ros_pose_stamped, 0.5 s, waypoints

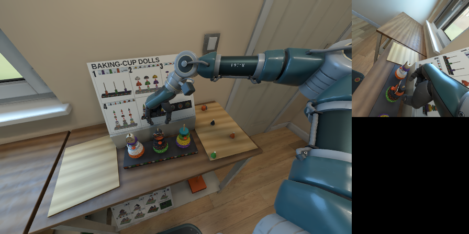R 452 -39 963, -8 2 -100, 15 99 1, 26, tips 15 19 124, 15 75 126, 6 43 74, -10 40 66, -21 39 60. Base. Head -14 43. Camera 133 -24 1281, 71 -18 -69, -25 -97 0
pose: {position: {x: 0.4522, y: -0.0389, z: 0.9628}, orientation: {x: -0.073, y: -0.996, z: -0.006, w: 0.042}}
gripper: {position: 0.0255}
thumb: {thumb_x: 0.0148, thumb_y: 0.0185, thumb_z: 0.1244}
index: {index_x: 0.0153, index_y: 0.0750, index_z: 0.1258}
middle: {middle_x: 0.0059, middle_y: 0.0431, middle_z: 0.0738}
ring: {ring_x: -0.0096, ring_y: 0.0398, ring_z: 0.0660}
little: {little_x: -0.0210, little_y: 0.0395, little_z: 0.0595}
base: {forward: 0.0000, left: 0.0000, turn_left: 0.000}
head: {pan: -0.251, tilt: 0.752}

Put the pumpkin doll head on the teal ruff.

pose: {position: {x: 0.4709, y: -0.2276, z: 0.9549}, orientation: {x: -0.210, y: -0.977, z: -0.007, w: 0.042}}
gripper: {position: 0.0260}
thumb: {thumb_x: 0.0150, thumb_y: 0.0187, thumb_z: 0.1244}
index: {index_x: 0.0153, index_y: 0.0755, index_z: 0.1258}
middle: {middle_x: 0.0058, middle_y: 0.0431, middle_z: 0.0739}
ring: {ring_x: -0.0096, ring_y: 0.0396, ring_z: 0.0654}
little: {little_x: -0.0208, little_y: 0.0395, little_z: 0.0597}
base: {forward: 0.0000, left: -0.0001, turn_left: 0.000}
